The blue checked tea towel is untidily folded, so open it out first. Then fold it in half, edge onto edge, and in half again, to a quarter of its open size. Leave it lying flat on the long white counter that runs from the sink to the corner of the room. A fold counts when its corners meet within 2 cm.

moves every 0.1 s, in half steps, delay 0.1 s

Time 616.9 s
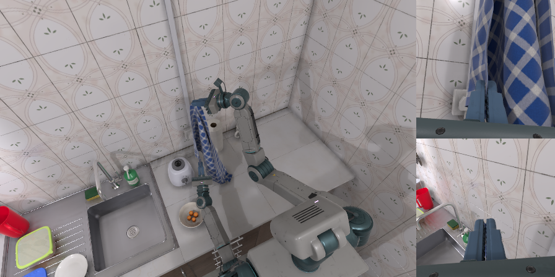C551 R468684447410531530531499595002e542745393 L466785437492459591600498508002e505818303

hold
hold
R512496503 L500486500498500506500
R523494508500502500500 L499474502493500512500
R541490515500504500500 L499456506487500521500
R555488524500506500500 L498442510482500527500
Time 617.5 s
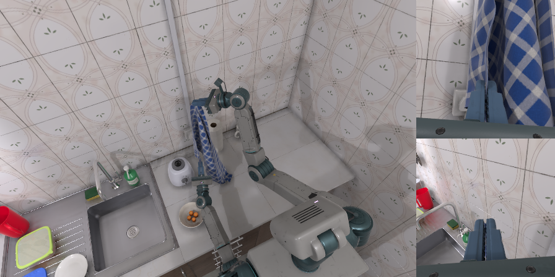C551 R470684448410531531532499595002e544745394 L466783437494460592600502507002e505818304

R566486528 L497428512480500531500
R572486531500506500500 L496420514479500534500
R575486534500506500500 L496418514479500534500
R575484538500508500500 L494416515478500536500
R579484540502508501500 L496414516479500534500
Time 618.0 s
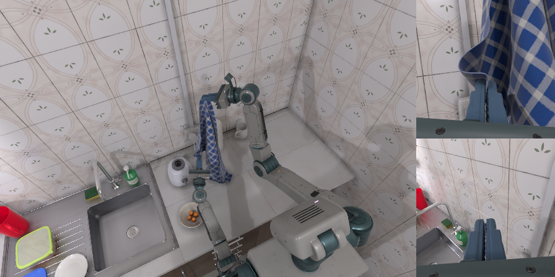C551 R483681455412531534536499593002e552744401 L466768441502474596597525505002e500816310

R580486541502508501500 L496410516480498537500
R583488544500508500500 L497406518482498538500
R586488548500508500500 L497404518484500539500
R590488549500508500500 L498400521484500539500
R590488549500508500500 L498398519484500539500
